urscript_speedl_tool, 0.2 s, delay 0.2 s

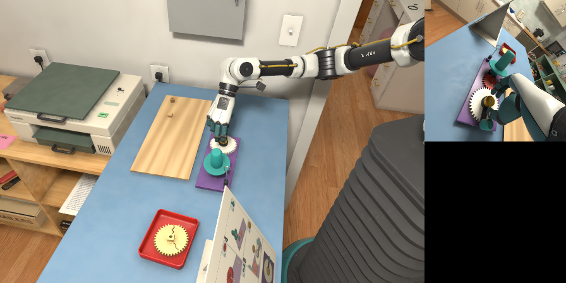R 51 716 738, -2 100 -2, -35 -3 -94, 31, tips 14 24 124, 24 70 125, 6 70 125, -10 40 65, -21 39 58. Base. Camera 783, 1 71 70, 100 -2 0

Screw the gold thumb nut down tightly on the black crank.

speedl(in_tool([-0.004, 0.004, 0.011, -0.03, 0.00, -0.29]), a=5)
rq_move(173)
set_thumb([0.000, 0.000, 0.000])
set_index([0.000, 0.000, 0.000])
set_middle([0.000, 0.000, 0.000])
set_ring([0.000, 0.000, 0.000])
set_little([0.000, 0.000, 0.000])
set_base([0.000, 0.000, 0.00])
